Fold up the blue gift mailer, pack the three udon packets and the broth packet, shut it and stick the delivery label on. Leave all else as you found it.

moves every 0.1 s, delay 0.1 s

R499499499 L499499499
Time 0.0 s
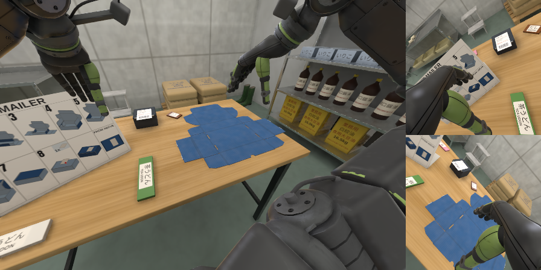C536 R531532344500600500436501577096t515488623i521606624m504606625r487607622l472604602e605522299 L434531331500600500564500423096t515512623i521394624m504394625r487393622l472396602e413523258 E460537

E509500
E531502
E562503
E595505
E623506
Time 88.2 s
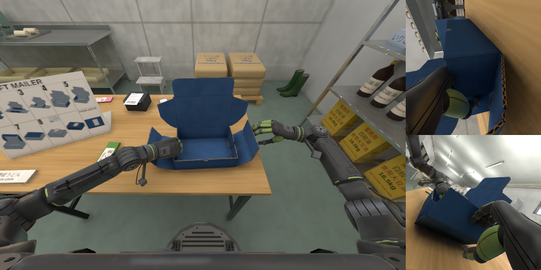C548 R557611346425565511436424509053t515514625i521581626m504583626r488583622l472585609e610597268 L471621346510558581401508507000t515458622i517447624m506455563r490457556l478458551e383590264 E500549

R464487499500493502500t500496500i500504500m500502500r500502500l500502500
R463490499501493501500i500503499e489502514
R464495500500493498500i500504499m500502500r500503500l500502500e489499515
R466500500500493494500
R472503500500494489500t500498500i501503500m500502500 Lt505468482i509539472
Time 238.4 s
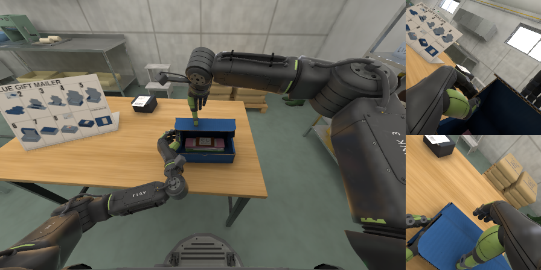C545 R492579356502599489485511598094t515492624i521601625m504601625r487602622l472601604e569528311 L473597351532511594590526466000t517457622i520443624m504446624r488451620l472445609e409608277 E500546

Lt500504500i501495500m500495500r500495500l500495500
Lt499517501i500485500m500485500r500480501l500485500
Lt498519502i500483501m500485501r500483501l500487501
Li500491501m500488501l500489500
Lr499492501l500493500
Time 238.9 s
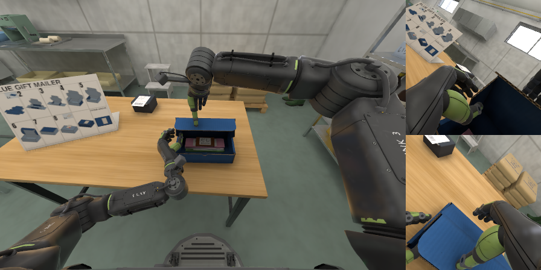C545 R492579356502599489485511598094t515492624i521601625m504601625r487602622l472601604e569528311 L473598351532512594590526466027t516472623i521429625m504432625r488435620l472432609e409608277 E500546

hold
hold
Lr500498500
Rt500501500 Lt500501500i500499500m500499500r500498500l500499500
L500497492e500504494
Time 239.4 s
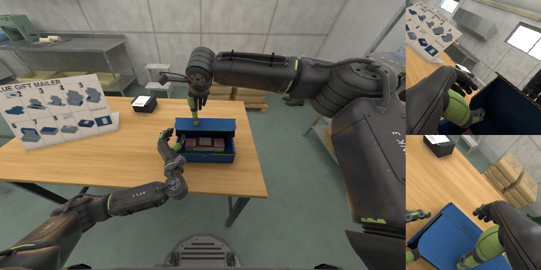C545 R492579356502599489485511598094t515492624i521601625m504601625r487602622l472601604e569528311 L473598351532512594590527466038t515480624i521427626m504427625r487427621l472425609e409607277 E500546

L499496482t500502500i500498500m500498500r500498500l500498500e499510485
L498495473e498511480
L496494468t500503501i500497500m500497500r500497500l500496500e496512475
L486495478496507501500t500505501i500496500m500495500r500496500l500495500e475497475
R501499499 L475498494491516502500t500503500i500497500m500497500r500497500l500497500
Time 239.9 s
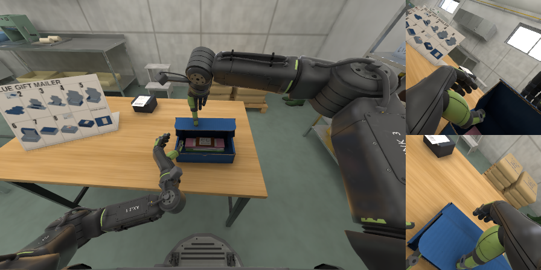C545 R492579356502599489485511598093t515493624i521601625m504601625r487602622l472601604e569528311 L471596340534513593590526464044t515483625i521424626m504424625r487423621l472421609e408612269 E500546

L466501509487524503500t500509500i500491500m500491500r500491500l501494500e430448475
Rt499500500 L461503517485528503500l501495500e430433468
L463504516484530503500t500508500i500492500m500492500r500492500l500493499e441423470
L468505509483530503500t500509500i500492500m500491500r500491500l500493499e455419477
L473504505483528503500r500493500l500495499e472432484
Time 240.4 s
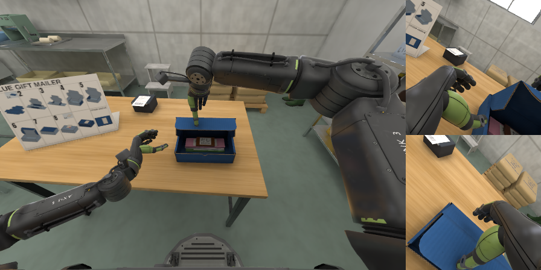C545 R492579356502599489485511598093t514493624i521601625m504601625r487602622l472601604e569528311 L455599344570537561560515422065t515493625i521413626m504413626r487413621l473412609e377585254 E500546

L482502504489519502500t500510500i500490500m500490500r500490500l500493498
Rt501499500 L492499506496510501500l500493497
L498501507499506501500
L499502507499506500500
L499501506499506500500
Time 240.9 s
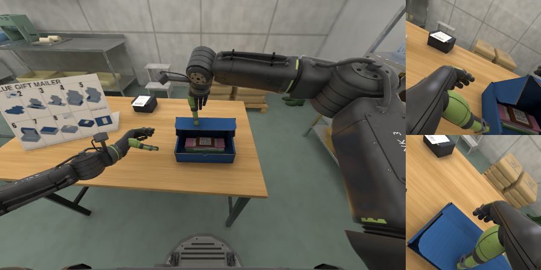C545 R492578356502599489485511598094t515493624i521601625m504601625r487602622l472601604e569528311 L448601346582546535537505407088t515504625i522402626m504402626r487401622l472402606e370566251 E500546

L499501506498505501500
L499502506498505501500
L499501506499505501500
L501502506499506501500
L501501506499506500500
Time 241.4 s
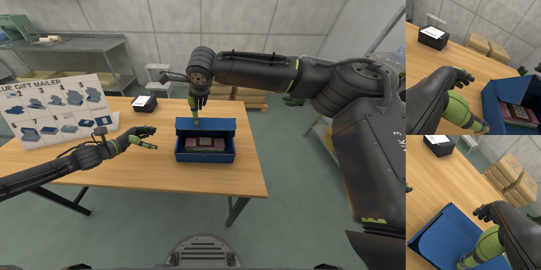C545 R492578356502599489485511598094t515492624i521601625m504601625r487602622l472601604e569528311 L448602350585547525527502404088t515504625i522402626m504402626r487401622l472401605e370563255 E500546

L500501506499506500500
L502502505499506500500
L499501506499505501500t500501500i499499500m500497500r500497500l500498499
Re500500500 L498503513499507501500t500504500i499496500m500496500r500496500l500497498e512467531
L500506523500512501500e521467545
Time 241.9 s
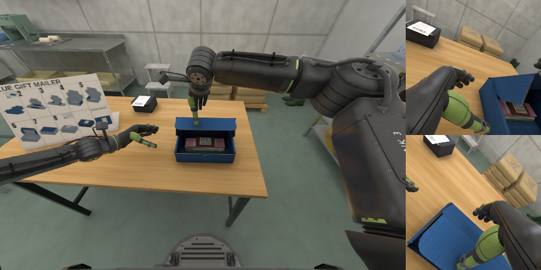C545 R492578356502599489485511598094t515492624i521601625m504601625r487602622l472601604e569528311 L447604353587547514516500401090t515505625i521401626m504400626r487400622l472400605e372553264 E500546

Rt500501500 L503508530500516501500e529480552
L507512529499517501500e532495549
L508510526500516501500t500503499i500497499m500496500r500496500l500497499e531506542
L508507523500514501500t500504499e529514536
L508506521500513500500e529517531
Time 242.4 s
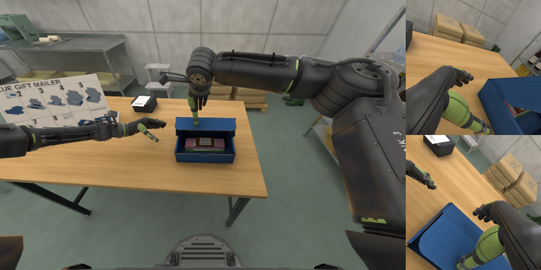C545 R492579356502599489485511598094t515493624i521601625m504601625r487602622l472601604e569528310 L450609367587548488487500401096t515509624i521396625m504396626r487395622l472396603e386546288 E500546

Re499501500 L508507520500513500500e532522529
L508506520501512500500e535527528
L511507518501511500500i500499500e539530526
L530508510500507500500e530524517
L548508501500503500500e518511508
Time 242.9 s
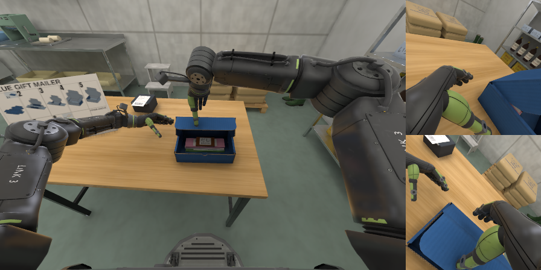C545 R492579355502599489485511598093t515493624i521601625m504601625r487602622l472601604e569527310 L455614377582548469464500407096t515512623i521394624m504394626r487394622l472396602e404557303 E500546

L543505485e498498500
L527501475e483491490
Rt500502500 L511498481
L503498492
Rt500501501
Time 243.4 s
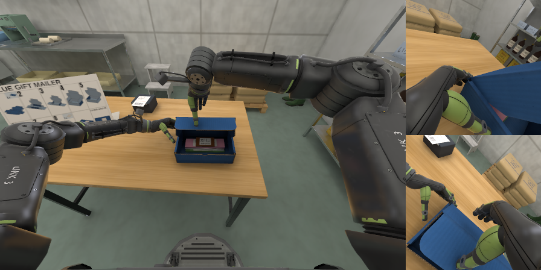C545 R492579355502599489485511598093t515493624i521601625m504601625r487602622l472601604e569527311 L470616371582548468463500407096t515512623i520394624m504394626r487394622l472396602e403558302 E500546

Li501500500
hold
Rt500501500 Li501500500
L502498498
L502497498
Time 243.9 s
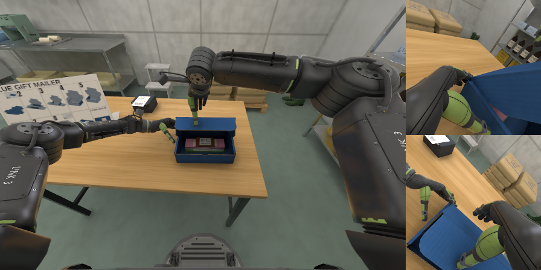C545 R492579355502599489485511598093t515493625i521601625m504601625r487602622l472601604e569527310 L470616371582548468463500407096t515512623i521394624m504394626r487394622l472396602e403557302 E500546

hold
Rt501500500
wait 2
L502499496
R501500498t500501500i500499500 L503499495500499501500
R501505493t500501500
